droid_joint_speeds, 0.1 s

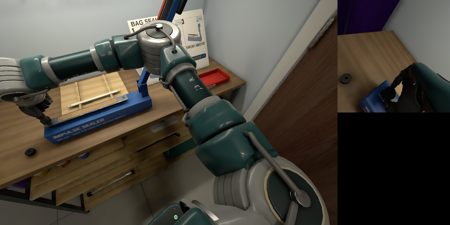R joints 101 16 -97 91 -113 69 -113, 595 104 102, 0 1 -100, 97 25 0, 14, tips 17 27 124, 16 69 126, 7 43 64, -9 41 57, -22 41 52. Torso joints 514. Base. Camera 115 -50 471, 51 -40 -77, -62 -79 0

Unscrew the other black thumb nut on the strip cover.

[0.06, -0.63, -0.08, -0.54, 0.12, 1.21, 1.71, 0.85, 0.000, 0.000, 0.000, 0.000, 0.000, 0.000, 0.000, 0.000, 0.000, 0.000, 0.000, 0.000, 0.000, 0.000, 0.000, 0.000, 0.000, 0.000, 0.00]
